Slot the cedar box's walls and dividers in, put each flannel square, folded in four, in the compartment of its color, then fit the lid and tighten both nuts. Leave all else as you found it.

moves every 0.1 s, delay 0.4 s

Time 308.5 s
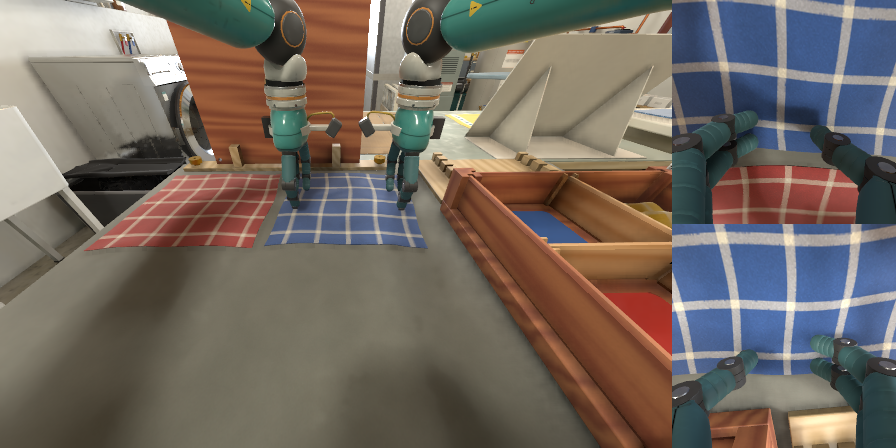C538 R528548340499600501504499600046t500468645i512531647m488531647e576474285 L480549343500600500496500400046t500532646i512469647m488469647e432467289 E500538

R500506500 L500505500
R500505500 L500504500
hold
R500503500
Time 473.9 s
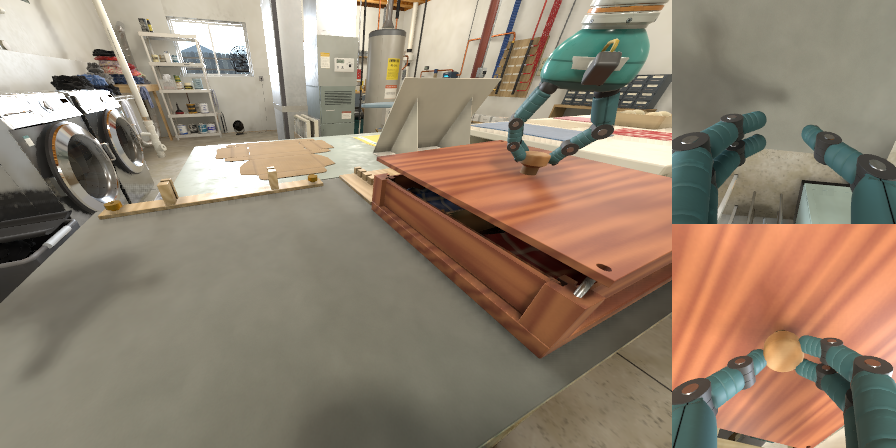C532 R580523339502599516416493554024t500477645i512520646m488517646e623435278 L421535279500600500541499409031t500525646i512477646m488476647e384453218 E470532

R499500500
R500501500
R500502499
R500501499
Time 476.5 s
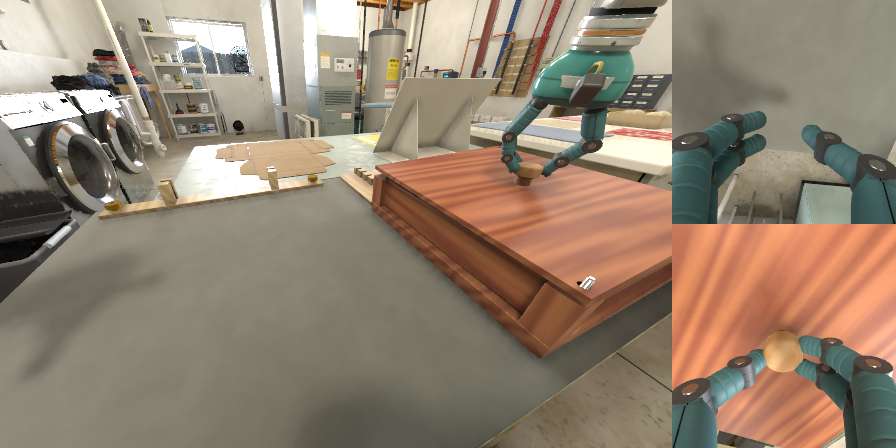C532 R580528339502599515416493554024t500477645i512520646m488517646e624438280 L421535279500600500541499409031t500525646i512477646m488476647e384453218 E470532

hold
hold
hold
hold
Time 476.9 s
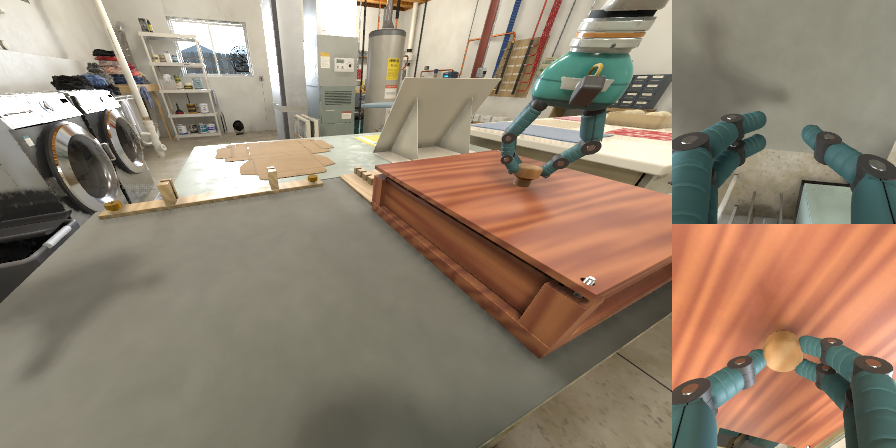C532 R580528339502599515416493554024t500477645i512520646m488517646e624438280 L421535279500600500541499409031t500525646i512477646m488476647e384453218 E470532

R500499500
R500500500
R500501499
R499501499
hold
R500500500499500500500
R500501500
R500502500
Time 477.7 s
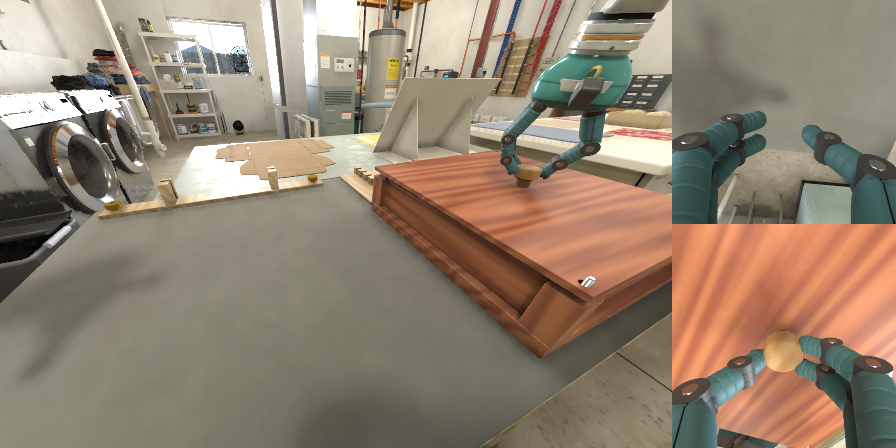C532 R580529339502599515416493554024t500477645i512520646m488517646e624438280 L421535279500600500541499409031t500525646i512477646m488476647e384453218 E470532

R501501500
R501501499
R500501499
hold
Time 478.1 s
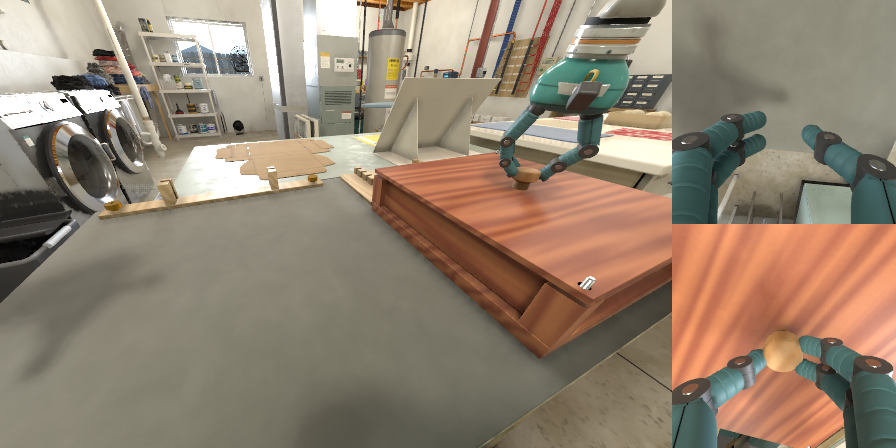C532 R580530339502599514416494554024t500477645i512520646m488517646e624440281 L421535279500600500541499409031t500525646i512477646m488476647e384453218 E470532

hold
hold
hold
hold
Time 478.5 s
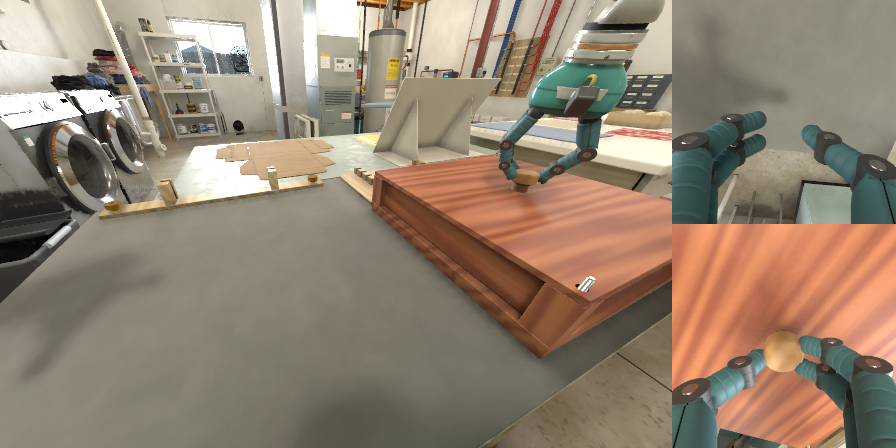C532 R580531339502599515416494554024t500477645i512520646m488517646e624440281 L421535279500600500541499409031t500525646i512477646m488476647e384453218 E470532

hold
hold
hold
R500498500
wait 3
R500500500t500514495i500486495m500492497
Rt500502499i500498499m500499499
Rt500499500i500501500m500501500
Rt500498500i500502500m500502500
Rt500497500i500503500m500503500
Rt500494500i500506500m500509500
Rt500489500i500511500m500515500
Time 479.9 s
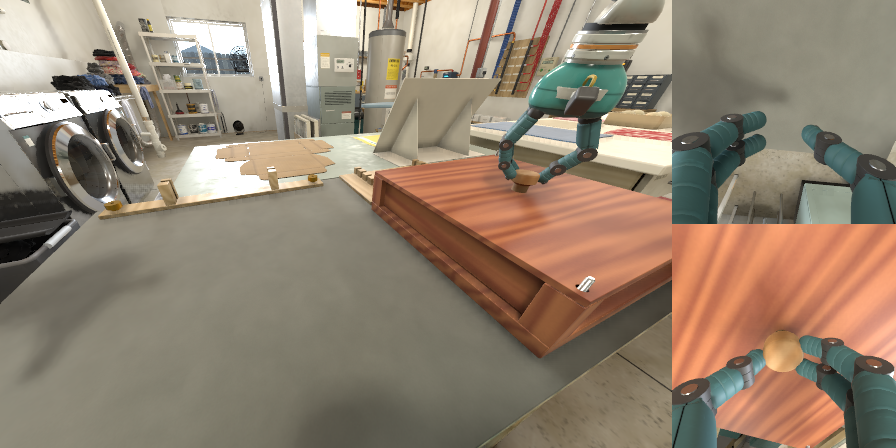C532 R580531339502599515416494554029t500475645i512522646m488519646e624440281 L421535279500600500541499409031t500525646i512477646m488476647e384453218 E470532

Rt500493500
Rm500507500
hold
hold
hold
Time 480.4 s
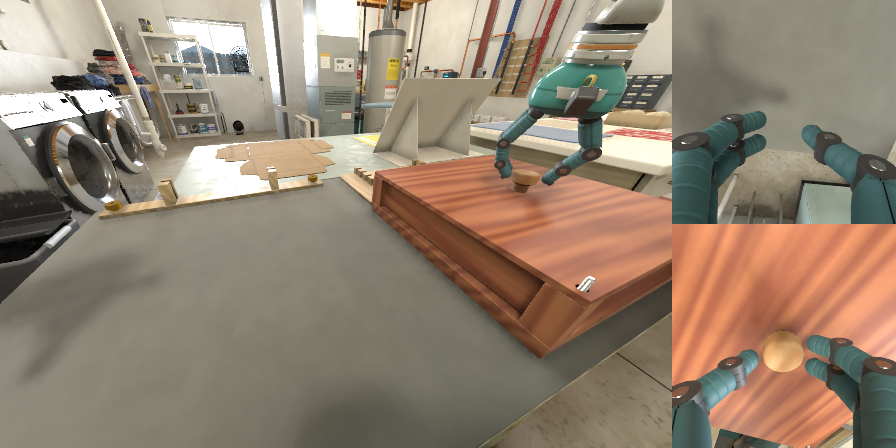C532 R580531339502599514416493554049t500466645i512531647m488531647e624440281 L421535279500600500541499409031t500525646i512477646m488476647e384453219 E470532

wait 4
R499491500
R498482500
R496477501497497500500
R494477502493493500500
R491478504490490500500
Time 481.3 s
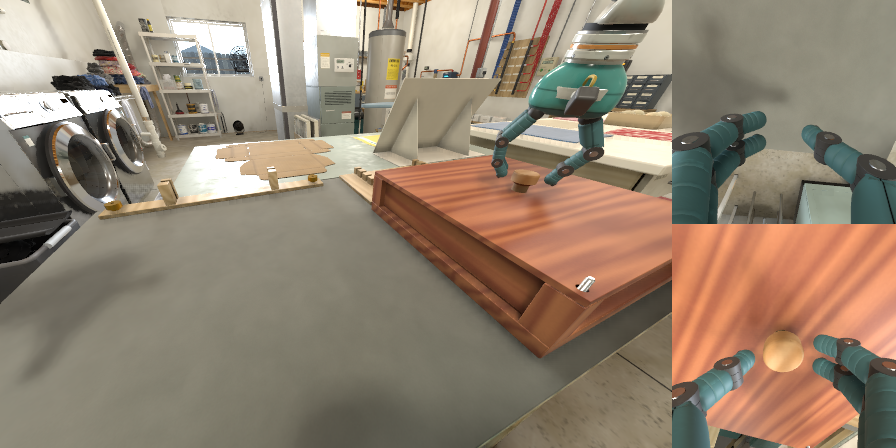C532 R580530339502599514416494554051t500465645i512534647m488533647e624439281 L421535279500600499541499409031t500525646i512477646m488476647e384453218 E470532

R489480505489489500500
R492488503493493500500
hold
hold
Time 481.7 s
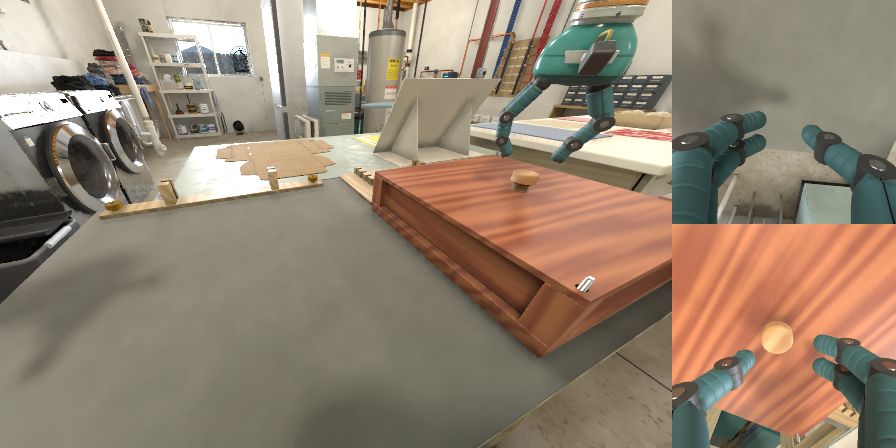C532 R578519340501600506411498546051t500465645i512534647m488533647e624440282 L421535279500600500541500409031t500525646i512477646m488476647e384453219 E470532

R500500499
B500500501
B501498508
B502494521
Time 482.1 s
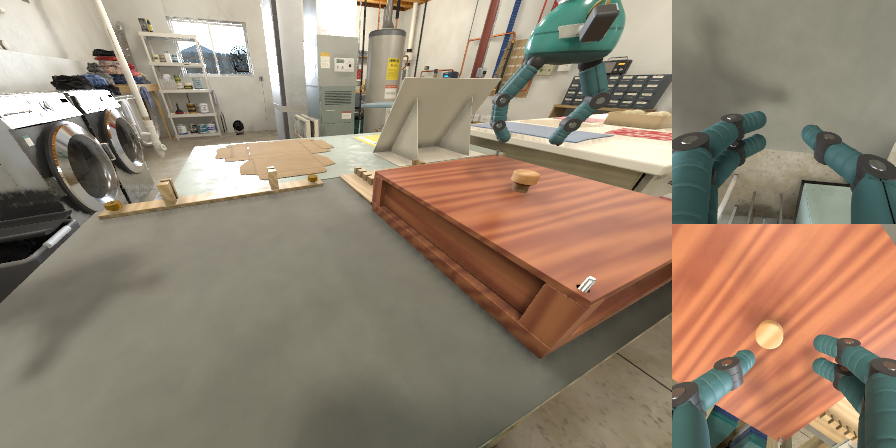C532 R576516340500600500409500541051t500465645i512534647m488533647e623444285 L421535279500600500541499409031t500525646i512477646m488476647e384453218 E470532

B504491536
B506488550
B507485560
B508483567
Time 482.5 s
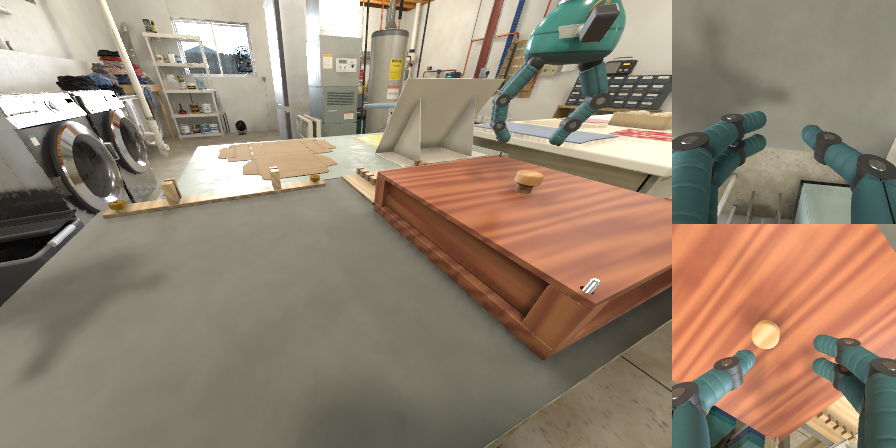C532 R573516342500600500408500539051t500465645i512534647m488533647e622444288 L420535278500600500543500410031t500525646i512477646m488476647e384453217 E470532

B508482571
B508483570
B508484567
B507485561
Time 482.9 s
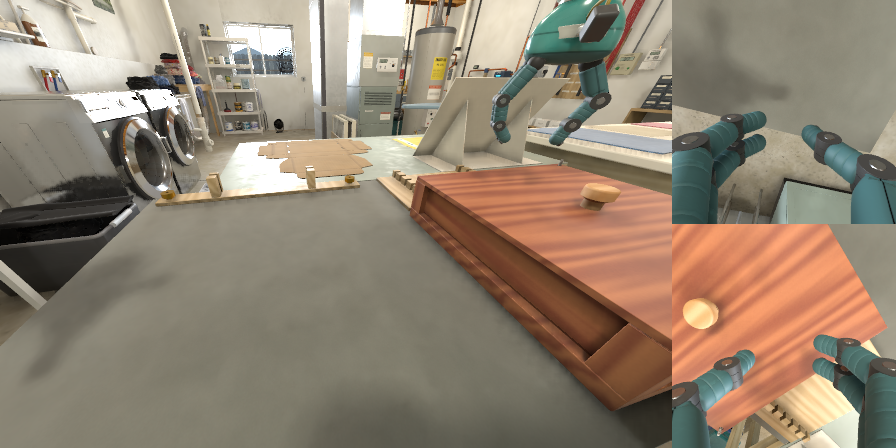C532 R570515347500600500406501534051t500465645i512534647m488533647e622443296 L421534274500600500548500412031t500525646i512477646m488476647e388452211 E470532

B506487551
R500500500500500501500 B504490539
B502494525
hold
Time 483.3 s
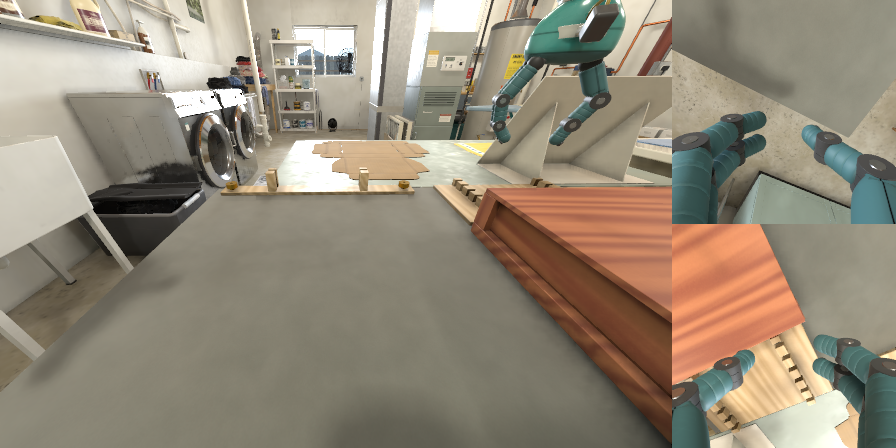C532 R567513346501600500406501535051t500465645i512534647m488533647e619441294 L418532275500600500547500412031t500525646i512477646m488476647e384450212 E470532

hold
hold
hold
hold
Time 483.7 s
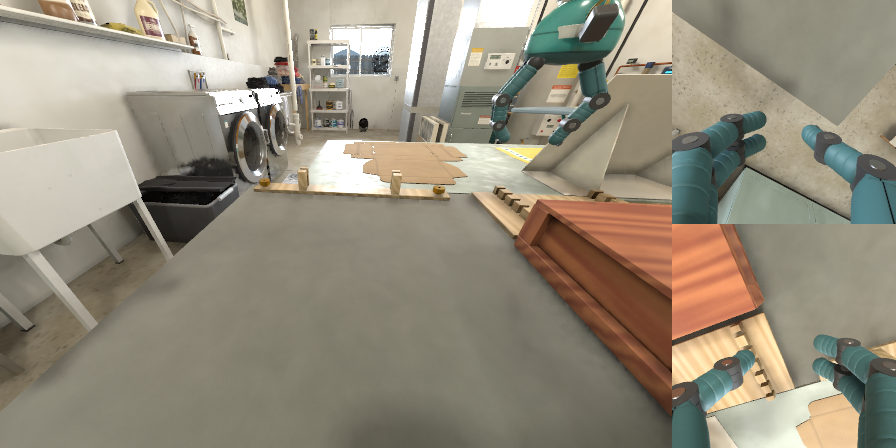C532 R576516345500600499408500540051t500465645i512534647m488533647e624443290 L423534282500600500543500410031t500525646i512477646m488476647e385452220 E470532

Rm500501500
Rt500494503i500506502m500506502
Rt500484504i500519503m500519503
Rt500468502i500527502m500527502
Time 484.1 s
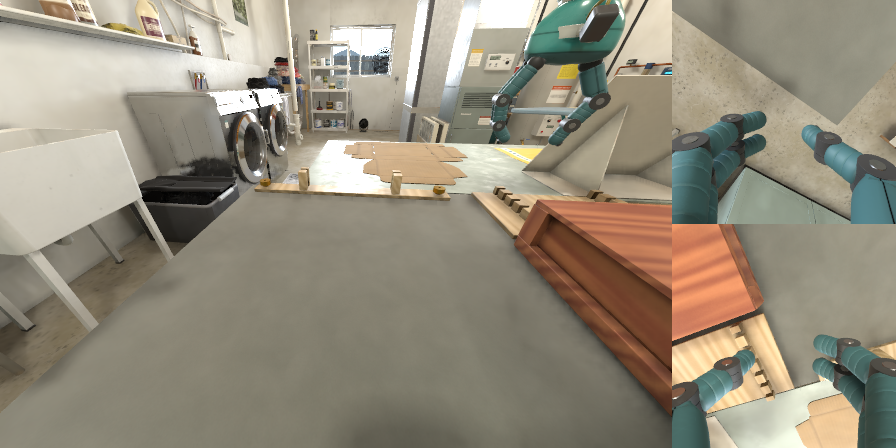C532 R576516345500600499408500540051t500465645i512534647m488533647e625443290 L423535282500600500542499409031t500525646i512477646m488476647e386453221 E470532

Rt500467498i500532498m500532498
Rt500478497m500523497
Rt500490497i500513497
Rt500496499
Rt500498499
